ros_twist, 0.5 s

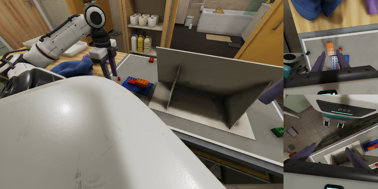R 303 -32 317, 0 0 -100, 1 100 0, 128. L 234 493 71, 1 0 -100, 81 58 0, 46. Base. Head 54 49. Camera 115 64 415, 38 54 -75, 81 -58 0

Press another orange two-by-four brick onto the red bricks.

right_twist: {linear: {x: 0.000, y: 0.000, z: 0.000}, angular: {x: 0.00, y: 0.00, z: 0.00}}
right_gripper: {position: 0.128}
left_twist: {linear: {x: -0.001, y: 0.001, z: -0.022}, angular: {x: 0.00, y: 0.00, z: 0.00}}
left_gripper: {position: 0.046}
cmd_vel: {linear: {x: 0.000, y: 0.000}, angular: {z: 0.000}}
head: {pan: 0.00, tilt: 0.00}
